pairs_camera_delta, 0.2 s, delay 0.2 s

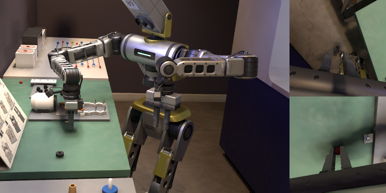R -296 118 1499, -7 94 33, -21 -34 92, 14. L 56 99 1291, -7 94 33, -86 -23 47, 26. Base. Camera 1547, 7 -94 -33

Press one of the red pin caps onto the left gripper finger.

R: position x=+8 y=-50 z=+5 rotation rx=+0.1 ry=+0.0 rz=+0.1 grip=-7 | L: position x=+0 y=+0 z=+0 | base forward=+0 left=+0 turn_left=+0.0
